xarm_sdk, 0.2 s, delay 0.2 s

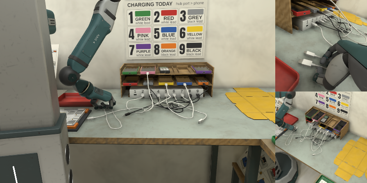R 219 -251 816, 44 -3 -90, -8 -100 -1, 3, tips 18 33 106, 19 60 108, 6 43 74. Base. Camera -742 -263 1178, 95 -14 -29, -15 -99 -3
arm.set_servo_cartesian([219.2, -251.0, 816.1, -179.5, -25.9, -4.5])
arm.set_gripper_position(30)
arm.move_thumb(18.0, 33.3, 106.3)
arm.move_index(18.6, 60.2, 107.6)
arm.move_middle(6.3, 43.1, 73.8)
base.move(0.0, 0.0, 0.0)

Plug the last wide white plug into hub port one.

arm.set_servo_cartesian([219.4, -251.0, 815.2, -179.5, -25.8, -4.6])
arm.set_gripper_position(28)
arm.move_thumb(17.0, 34.8, 106.2)
arm.move_index(17.9, 59.8, 107.9)
arm.move_middle(6.3, 43.2, 73.7)
